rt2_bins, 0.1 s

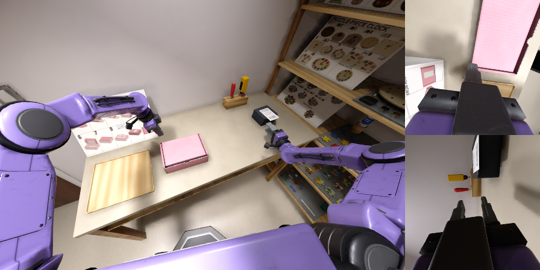R 606 -499 101, 99 2 -11, -10 -17 -98, 40. L 625 127 152, 3 -24 -97, -99 -14 0, 0. Base. Camera 126 -14 694, 63 -11 -77, -17 -99 0

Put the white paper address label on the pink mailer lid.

0 131 118 125 134 123 125 157 128 128 128 128 128 128 252 128 128 128
